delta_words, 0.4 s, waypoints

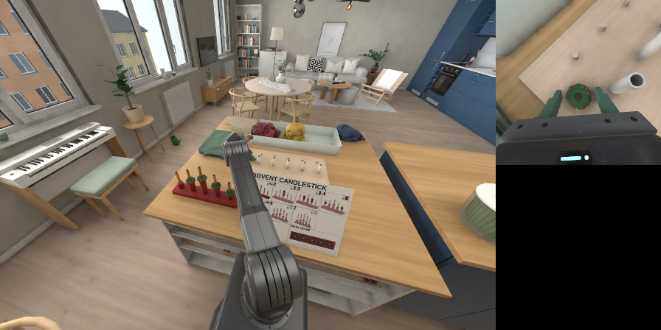R 26 725 951, 48 83 29, 53 -1 -85, 64. Base. Head 15 40. Camera 755, 0 65 76, 100 0 0

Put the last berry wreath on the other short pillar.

R down 3 near 1 tipaway 0 close 23 B500500500 E499500
